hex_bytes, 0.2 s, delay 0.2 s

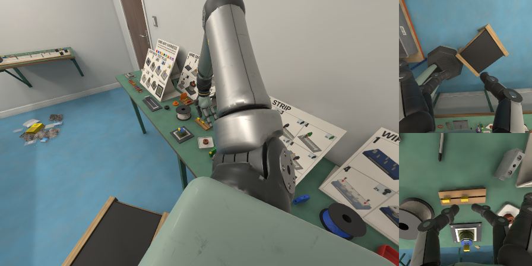R 22 522 688, 0 100 0, 61 0 -80, 23, tips 0 -21 145, 23 103 129, 0 19 146, -23 101 131. L -425 374 -33, 0 100 0, -47 0 88, 57, tips 0 38 145, 23 -102 130, 0 -36 146, -23 -99 133. Base. Head -63 43. Camera 588, 0 69 73, 100 0 0

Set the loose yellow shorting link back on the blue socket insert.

80080388A800800800D128008008008008008008008008008008008008008008008008008008BE800800800800800800800800800800800800800800800800800
